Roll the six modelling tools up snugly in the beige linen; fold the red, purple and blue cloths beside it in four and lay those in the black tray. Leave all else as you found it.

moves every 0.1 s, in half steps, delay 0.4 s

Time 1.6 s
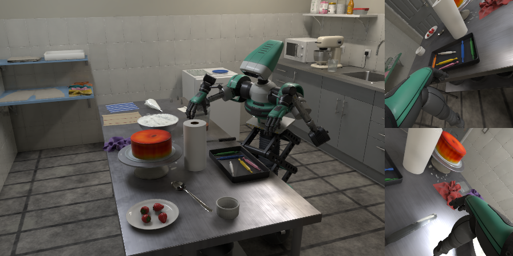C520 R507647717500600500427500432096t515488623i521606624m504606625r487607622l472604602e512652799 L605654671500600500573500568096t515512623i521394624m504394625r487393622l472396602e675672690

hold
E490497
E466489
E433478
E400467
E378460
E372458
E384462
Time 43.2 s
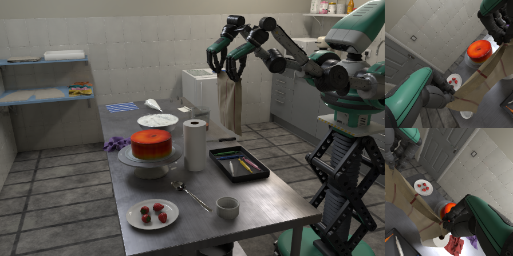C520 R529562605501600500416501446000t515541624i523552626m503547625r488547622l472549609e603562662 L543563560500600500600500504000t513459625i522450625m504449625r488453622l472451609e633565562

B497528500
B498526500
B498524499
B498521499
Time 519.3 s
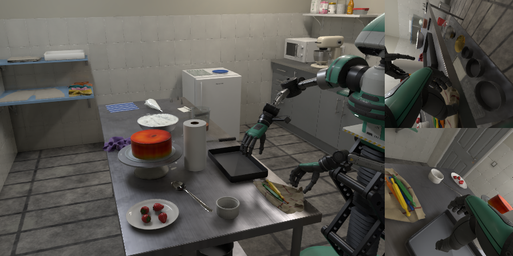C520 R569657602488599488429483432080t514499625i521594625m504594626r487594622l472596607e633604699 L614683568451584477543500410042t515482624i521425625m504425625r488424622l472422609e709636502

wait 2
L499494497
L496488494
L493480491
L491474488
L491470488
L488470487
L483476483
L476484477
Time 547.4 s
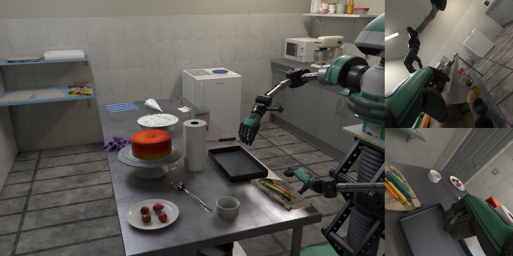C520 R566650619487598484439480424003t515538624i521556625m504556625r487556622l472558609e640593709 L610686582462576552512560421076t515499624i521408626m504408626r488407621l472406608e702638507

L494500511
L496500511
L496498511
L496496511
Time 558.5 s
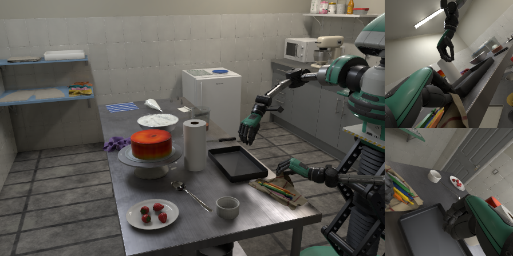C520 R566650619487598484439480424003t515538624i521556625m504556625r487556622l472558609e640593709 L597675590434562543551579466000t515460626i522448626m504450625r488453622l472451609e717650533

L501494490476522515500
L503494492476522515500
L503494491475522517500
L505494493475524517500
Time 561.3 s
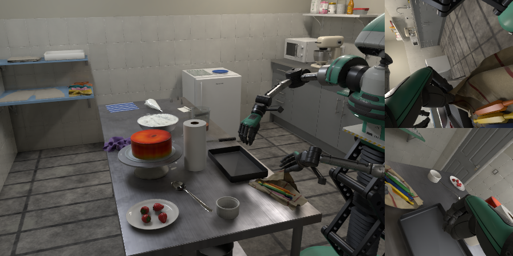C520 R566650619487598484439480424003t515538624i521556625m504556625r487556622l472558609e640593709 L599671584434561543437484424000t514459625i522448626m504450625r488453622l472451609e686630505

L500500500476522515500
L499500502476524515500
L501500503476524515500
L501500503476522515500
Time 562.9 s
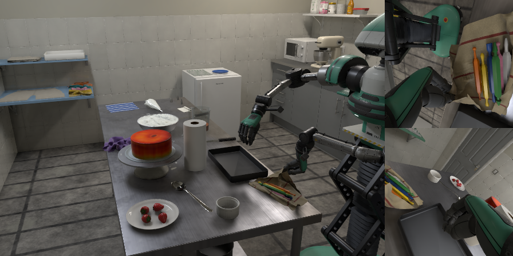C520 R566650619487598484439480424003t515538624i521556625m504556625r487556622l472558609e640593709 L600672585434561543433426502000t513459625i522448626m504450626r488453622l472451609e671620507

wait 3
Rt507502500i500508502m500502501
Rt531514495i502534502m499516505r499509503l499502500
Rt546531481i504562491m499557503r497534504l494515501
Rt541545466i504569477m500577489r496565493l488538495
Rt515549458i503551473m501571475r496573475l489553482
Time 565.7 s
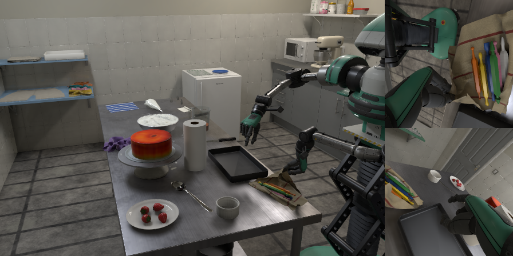C520 R566650619487598484439480424015t527545621i529610621m506540564r490538559l478537555e640593709 L600672585434562543433426503000t513459625i522448626m504450626r488453622l472451609e671619507

Rt497477497
Rt498484497
Rt499490498
hold
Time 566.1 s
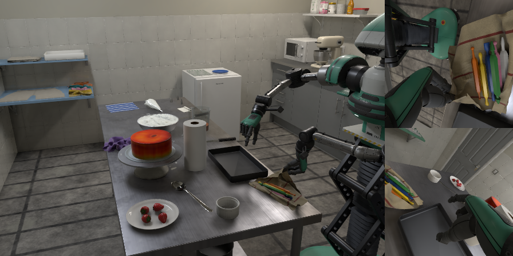C520 R566650619487598484439480424056t517504627i529610621m506540564r490538559l478537555e640593709 L600672585434562543433426503000t513459625i522448626m504450626r488453622l472451609e671619507

R501498498501498498500
R500498494501494496500
R502500488504488495500
R502500482505484491500e480506485
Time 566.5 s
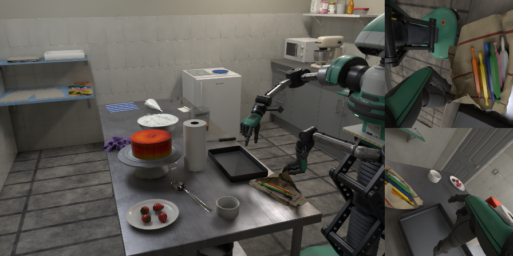C520 R566650619487598484439480424072t515488623i529610621m506540564r490538559l478537555e640593709 L600672585434562543433426503000t513459625i522448626m504450626r488453622l472451609e671619507

R503500478506478489500
R504500472507472486500
R506500470508470484500
R507498468508470484500
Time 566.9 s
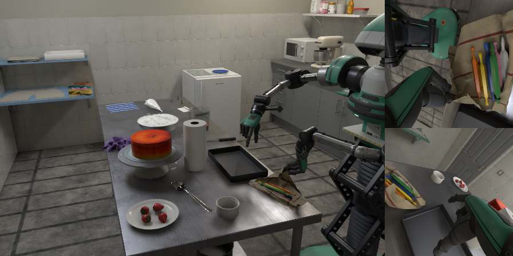C520 R567650616494599486445485418072t515488623i529610621m506540564r490538559l478537555e638594707 L600672585434562543433426503000t513459625i522448626m504450626r488453622l472451609e671619507

R507500468507472486500
R505502468509470486500
R507502468510470484500
R507502468508470484500
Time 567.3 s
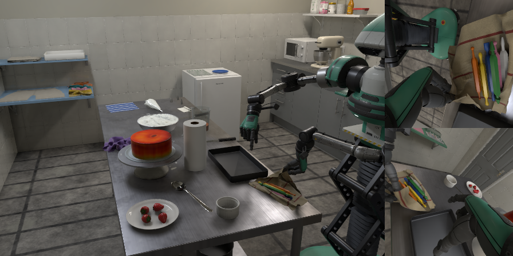C520 R569650611506599491461494408072t515488623i529610621m506540564r490538559l478537555e630598699 L600672585434562543433426503000t513459625i522448626m504450626r488453622l472451609e671620507

R507502468508472484500
R507502468510472484500
R507502468510470484500
R507502468509470486500
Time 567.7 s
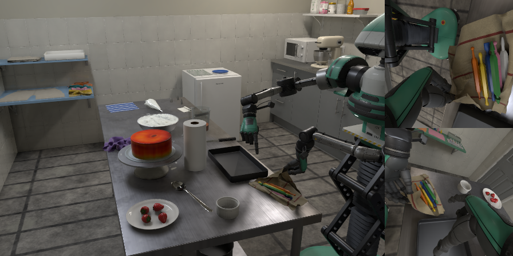C520 R570651605518598499481503402072t515488623i529610621m506540564r490538559l478537555e623601688 L600672585434562543433426503000t513459625i522448626m504450626r488453622l472451609e671620507

R507502468507470486500
R507502467508472484500
R507502467510472484500
R507502467509470486500
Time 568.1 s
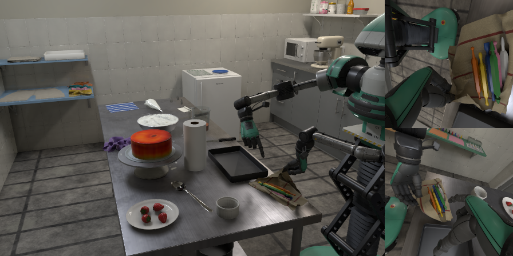C520 R572651598528596510503510401072t515488623i529610621m506540564r490538559l478537555e616603674 L600672585434562543433426503000t513459625i522448626m504450626r488453622l472451609e671620507

R509502467508472488500
R515506469508476488500
R523512472505482491500
R530518474504488495500
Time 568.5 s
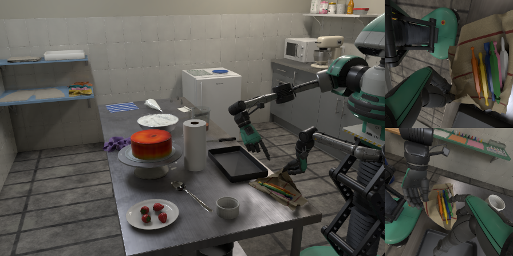C520 R574652591536590524528514405072t515488623i529610621m506540564r490538559l478537555e612601656 L600672585434562543433426503000t513459625i522448626m504450626r488453622l472451609e671620507

R536522476503494497500 L502500501
R540524478501498498500
R539526480e505516515
R538526482
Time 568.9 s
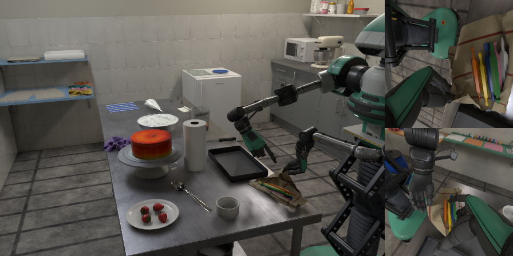C520 R579655586537587532540516410072t515488623i529610621m506540564r490538559l478537555e611601644 L600672585434562543433426503000t513459625i522448626m504450626r488453622l472451609e671620507

R535528485
R528530493
R521530501
R515528505
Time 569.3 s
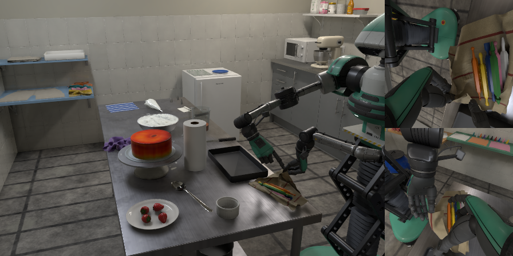C520 R586659582538587532541516410072t515488623i529610621m506540564r490538559l478537555e613605646 L600672585434562543433426503000t513459625i522448626m504450626r488453622l472451609e671619507

R512526508
R510522508
R509518505
R505512504
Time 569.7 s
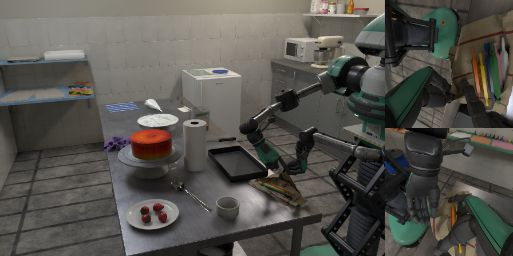C520 R591666581538587532540516410072t515488623i529610621m506540564r490538559l478537555e614608648 L600672585434562543433426503000t513459625i522448626m504450626r488453622l472451609e671619507

R501506503
hold
hold
hold
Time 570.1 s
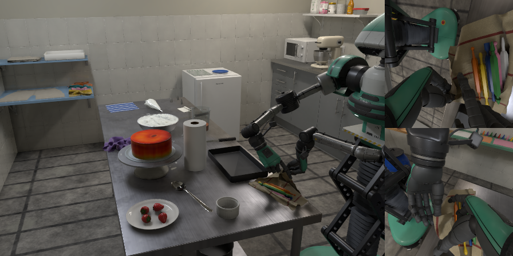C520 R593670582538587532540515410072t515488623i529610621m506540564r490538559l478537555e615610650 L600672585434562543433426503000t513459625i522448626m504450626r488453622l472451609e671619507

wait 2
R498500506
R497500509
R494502517
R493502521
R490500522
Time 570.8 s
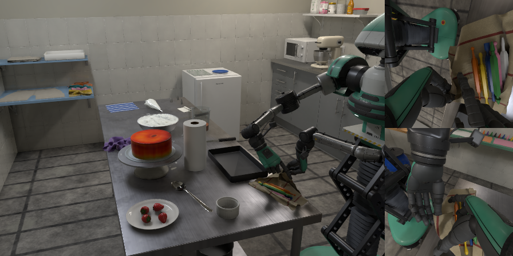C520 R592670583538587532540515410072t515488623i529610621m506540564r490538559l478537555e615610650 L600672585434562543433426503000t513459625i522448626m504450626r488453622l472451609e671619507

R486500521
R483500519
R481498517
R483496513
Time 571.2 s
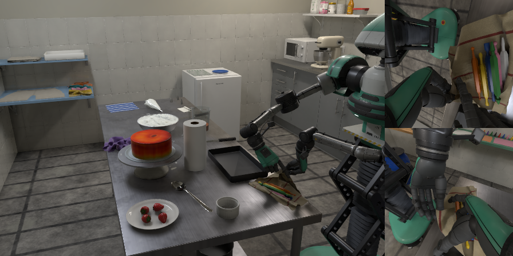C520 R591670587538587532540515410072t515488623i529610621m506540564r490538559l478537555e615610652 L600672585434562543433426503000t513459625i522448626m504450626r488453622l472451609e671619507

R481496512
R481494512
R479492512
R480492514
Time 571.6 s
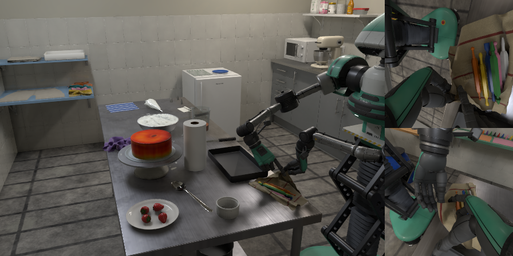C520 R587670591538587532540515410072t515488623i529610621m506540564r490538559l478537555e615610652 L600672585434562543433426503000t513459625i522448626m504450626r488453622l472451609e671619507

R482494515
R485496518
R488496521
R490496524
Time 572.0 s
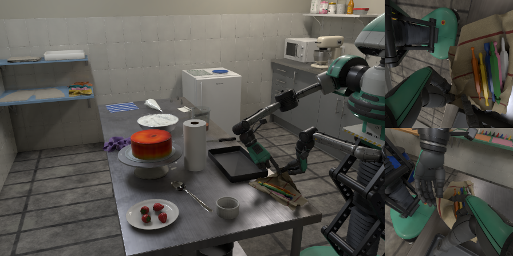C520 R583669593538587532540515410072t515488623i529610621m506540564r490538559l478537555e614608651 L600672585434562543433426503000t513459625i522448626m504450626r488453622l472451609e671619507

R490494524
R494496523
R498500525
R502502526e499496521
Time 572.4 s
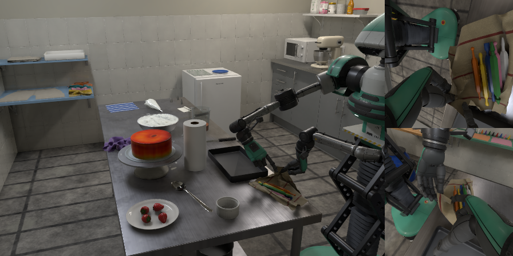C520 R580668597538587532540515410072t515488623i529610621m506540564r490538559l478537555e614607652 L600672585434562543433426503000t513459625i522448626m504450626r488453622l472451609e671619507

R503502527e498494525
R505502523e500498523
R505506523
R507506522 L500498500
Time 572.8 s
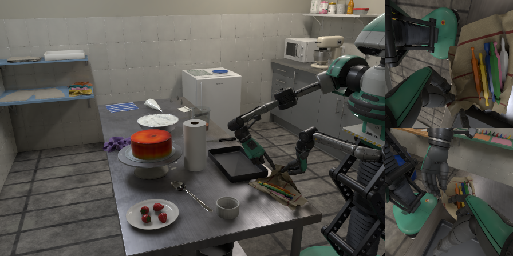C520 R579668603538587532540515410072t515488623i529610621m506540564r490538559l478537555e614607656 L600672585434562543433426503000t513459625i522448626m504450626r488453622l472451609e671619507

R509510522
R509510522
R508508520
R507506517
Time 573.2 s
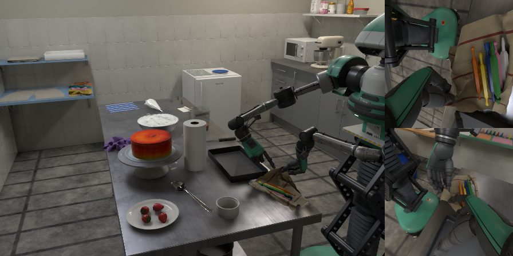C520 R580669607538587532540515410072t515488623i529610621m506540564r490538559l478537555e614607661 L600672585434562543433426503000t513459625i522448626m504450626r488453622l472451609e671619507

R506506513
hold
hold
R500500500
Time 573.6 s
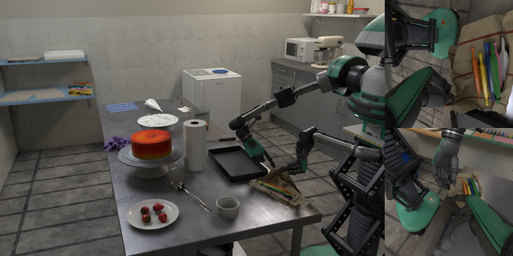C520 R582671612538587532540515410072t515488623i529610621m506540564r490538559l478537555e616608665 L600672585434562543433426503000t513459625i522448626m504450626r488453622l472451609e671619507

hold
hold
hold
hold
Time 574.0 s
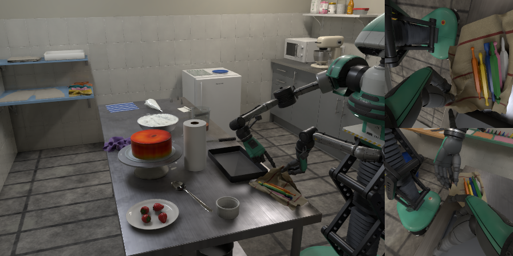C520 R582672612538587532540515410072t515488623i529610621m506540564r490538559l478537555e616608666 L600672585434562543433426503000t513459625i522448626m504450626r488453622l472451609e671619507

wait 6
R498490499 L503504503
R496480501 L506508506
R491468501 L511512510
R489460500 L512514513
R489458500499502502500 L514518513
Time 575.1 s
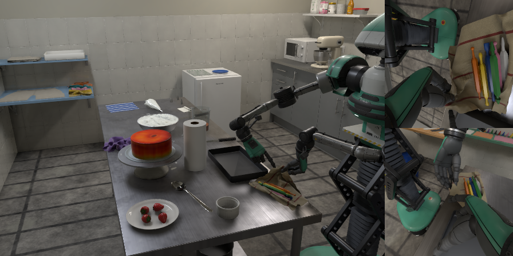C520 R582671612538587532540515410072t515488623i529610621m506540564r490538559l478537555e616608666 L600672585434562543433426503000t513459625i522448626m504450626r488453622l472451609e671620507

R489460502497506503500 L514522513
R490466503494512506500 L513522511
R492470504491516507500 L512522508
R494472504490520509500 L513524507
